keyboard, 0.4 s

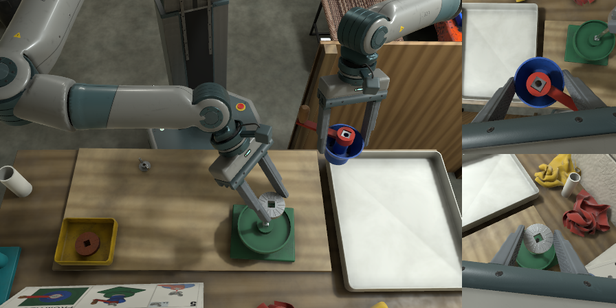R 104 741 298, 50 78 -37, -60 0 -80, 57. L 267 725 439, 7 93 -35, -98 0 -20, 90. Base. Camera 958, 2 87 49, 100 -2 0

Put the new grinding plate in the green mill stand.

R> a1 f55 x16 L> x10
